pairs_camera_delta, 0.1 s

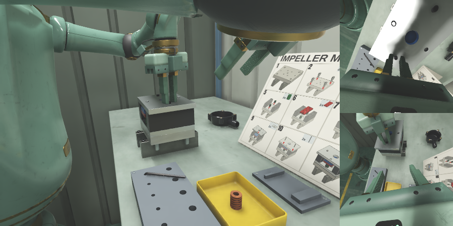R 130 -86 410, -36 55 75, 81 -21 55, 70. L -1 -40 566, 7 96 28, 77 -22 60, 18. Base. Camera 287, -7 -96 -27

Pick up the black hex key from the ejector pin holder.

R: position x=+0 y=+0 z=+0 rotation rx=+0.0 ry=+0.0 rz=-0.1 | L: position x=-1 y=-4 z=-2 rotation rx=-0.2 ry=-3.6 rz=-1.3 | base forward=+0 left=+0 turn_left=+0.0
